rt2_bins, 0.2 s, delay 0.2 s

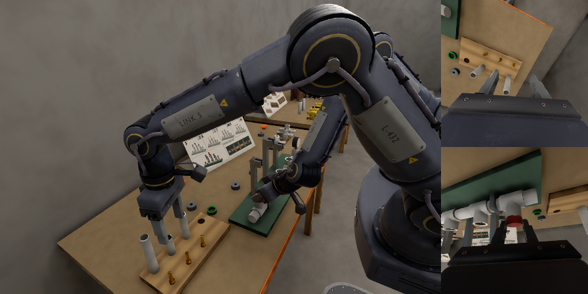R 464 84 107, 68 -19 -71, 26 96 0, 34. L 522 420 242, 0 0 -100, -31 95 0, 68. Base. Camera 182 667 628, 53 -72 -45, -83 -55 -9

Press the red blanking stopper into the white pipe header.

0 128 128 128 128 128 128 134 128 128 128 128 128 128 97 128 128 128
